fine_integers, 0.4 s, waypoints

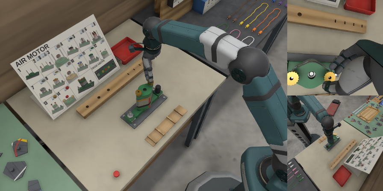R 467 -407 173, -9 60 -80, 11 -79 -60, 28, tips 15 26 124, 21 68 126, 4 69 125. Base. Camera 514 238 964, -2 -58 -82, -100 3 0
46671,-40651,17286,-24872,-1747,620,2756,1524,2583,12426,2136,6803,12567,389,6875,12513,0,0,0

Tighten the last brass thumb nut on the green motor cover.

47191,-40052,17191,-21857,-13120,4429,2767,1533,2559,12429,2138,6797,12569,390,6939,12527,-1,-1,0
